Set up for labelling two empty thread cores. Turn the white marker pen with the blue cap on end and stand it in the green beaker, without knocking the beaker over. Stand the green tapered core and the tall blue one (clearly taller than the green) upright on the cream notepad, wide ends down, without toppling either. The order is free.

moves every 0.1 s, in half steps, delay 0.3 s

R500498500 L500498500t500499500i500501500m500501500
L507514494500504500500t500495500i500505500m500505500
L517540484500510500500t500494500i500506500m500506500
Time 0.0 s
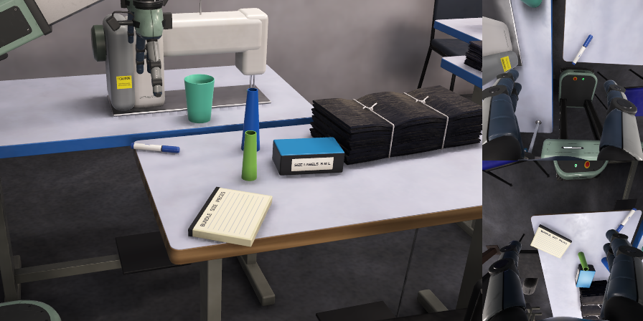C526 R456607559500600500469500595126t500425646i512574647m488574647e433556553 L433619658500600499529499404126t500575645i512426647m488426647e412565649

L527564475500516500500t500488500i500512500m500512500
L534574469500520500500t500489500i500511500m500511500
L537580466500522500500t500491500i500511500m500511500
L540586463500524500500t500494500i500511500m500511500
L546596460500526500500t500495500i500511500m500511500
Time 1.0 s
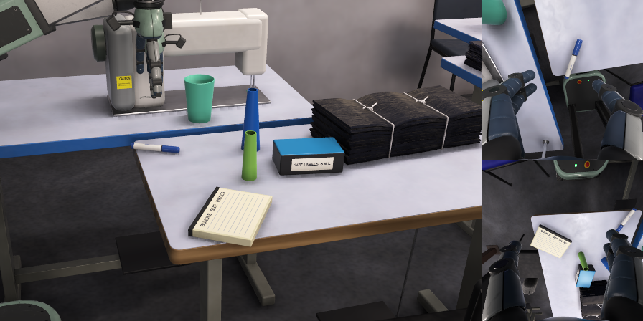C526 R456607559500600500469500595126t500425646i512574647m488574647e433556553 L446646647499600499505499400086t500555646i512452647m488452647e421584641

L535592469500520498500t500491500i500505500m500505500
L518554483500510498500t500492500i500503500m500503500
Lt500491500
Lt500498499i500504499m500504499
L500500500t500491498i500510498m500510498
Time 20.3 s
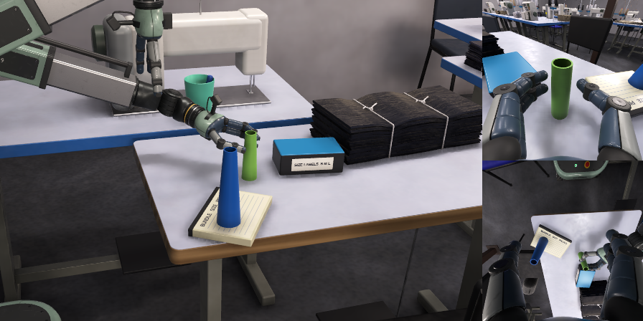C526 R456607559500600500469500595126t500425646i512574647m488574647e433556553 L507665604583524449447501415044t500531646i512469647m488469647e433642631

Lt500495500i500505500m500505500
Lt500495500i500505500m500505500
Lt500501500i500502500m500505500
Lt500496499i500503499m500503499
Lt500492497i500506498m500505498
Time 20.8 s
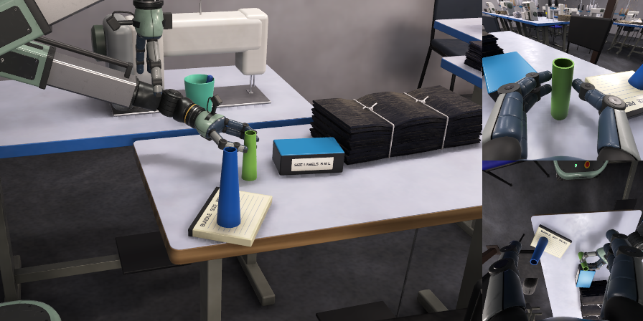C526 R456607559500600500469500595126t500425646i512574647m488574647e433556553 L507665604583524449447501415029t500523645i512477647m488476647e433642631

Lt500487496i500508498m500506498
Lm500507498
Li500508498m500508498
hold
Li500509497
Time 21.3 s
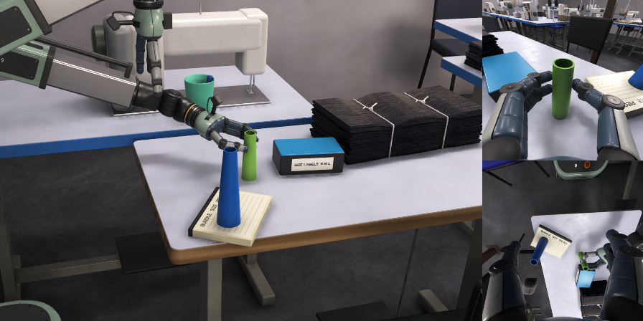C526 R456607559500600500469500595126t500425646i512574647m488574647e433556553 L507665604583524449447501415026t500521645i512478646m488478646e433642631

hold
hold
hold
hold
L500498502
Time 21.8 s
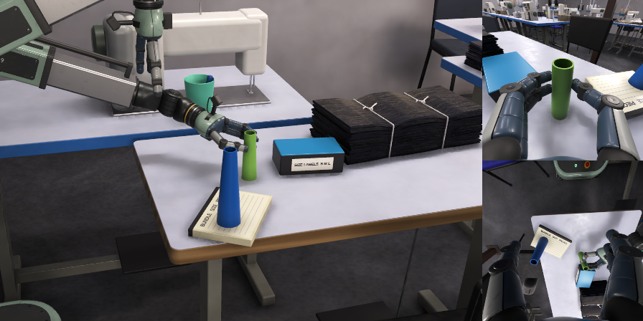C526 R456607559500600500469500595126t500425646i512574647m488574647e433556553 L508665604583524449447501415026t500521645i512478647m488478647e433642631

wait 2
L497472497
L494448485
L491434447
L487438404
L483456372500502502500
L478472359
L478488361500504500500
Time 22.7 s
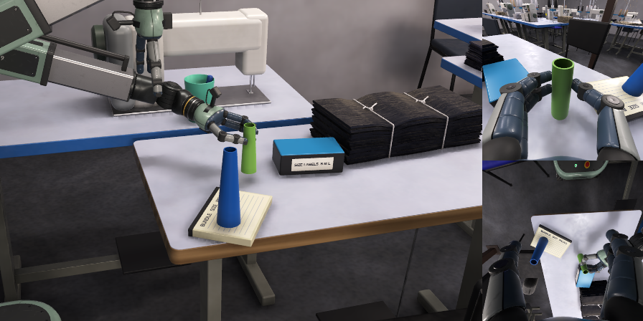C526 R456607559500600500469500595126t500425646i512574647m488574647e433556553 L507658599582524449447500415026t500521645i512478647m488478647e432636629

L479502371
L485520405
L489534439
L495540472
L500534490
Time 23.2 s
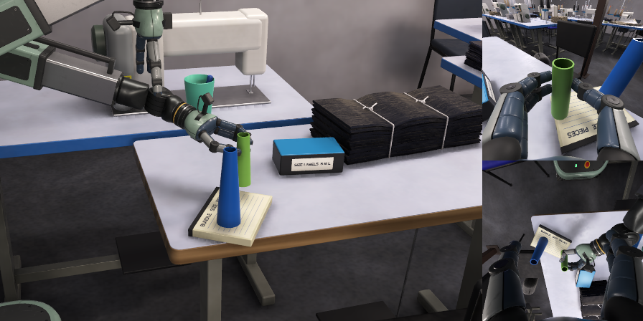C526 R456607559500600500469500595126t500425646i512574647m488574647e433556553 L503654572582525448446501416026t500521645i512478646m488478647e428631607

L501522498
hold
hold
hold
Lt500495499i500504499m500505499
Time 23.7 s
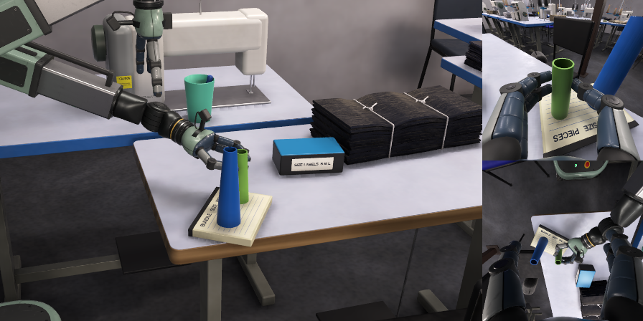C526 R456607559500600500469500595126t500425646i512574647m488574647e433556553 L502661566582524447446500416026t500521645i512478646m488478647e428637601

L499498502t500501500i500501500m500501500
Lt500502500i500498500m500498500
Lt500504500i500496500m500496500
Lt500511500i500489500m500489500
L497496503t500516500i500486500m500486500
L477482516500502502500t500513500i500489500m500489500
L457466533503504505500t500507500
L439450554504504507500i500498500m500498500
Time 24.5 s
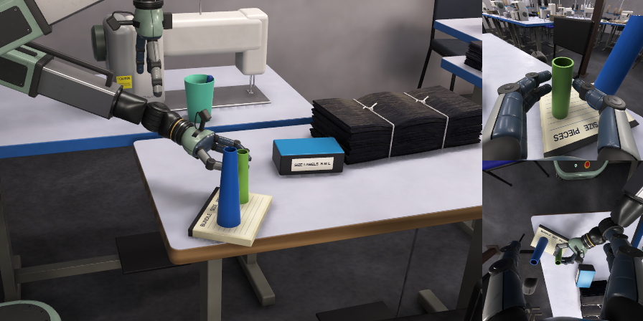C526 R456607559500600500469500595126t500425646i512574647m488574647e433556553 L502661567581525447446500416035t500526645i512474647m488473647e428637601

L432442568507504511500
L436446567506504509500
L444456557506504509500
L464474538
hold
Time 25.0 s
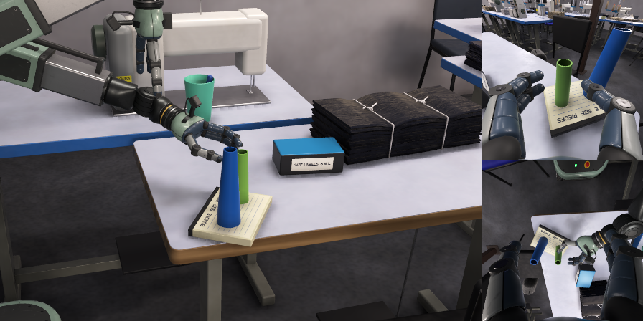C526 R456607559500600500469500595126t500425646i512574647m488574647e433556553 L493654574579528446444500417058t500538646i512463647m488463647e420629607

hold
hold
hold
hold
hold
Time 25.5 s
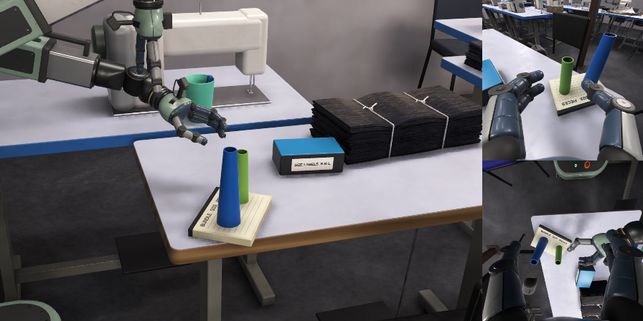C526 R456607559500600500469500595126t500425646i512574647m488574647e433556553 L486649582577533446443500418058t500538646i512463647m488463647e414623614

hold
hold
hold
hold
hold
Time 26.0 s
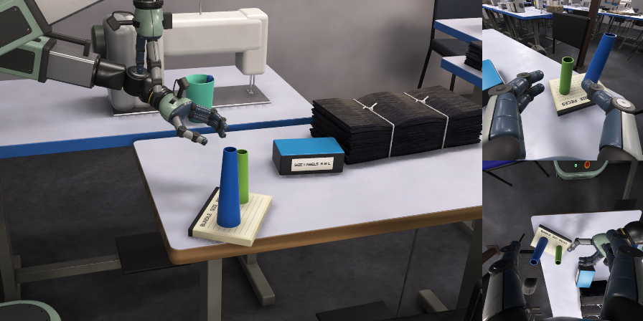C526 R456607559500600500469500595126t500425646i512574647m488574647e433556553 L486649582577533446443500418058t500538646i512463647m488463647e414623614

hold
hold
hold
hold
hold
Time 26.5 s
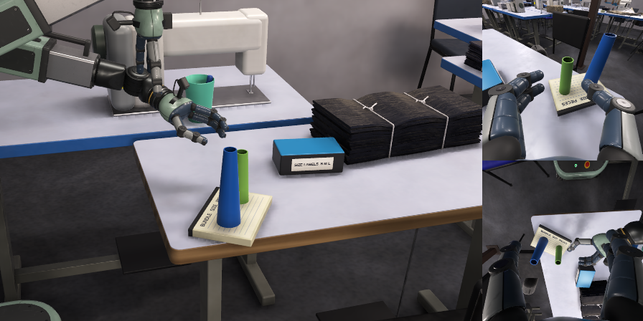C526 R456607559500600500469500595126t500425646i512574647m488574647e433556553 L486649582577533446443500418058t500538646i512463647m488463647e414623614

done
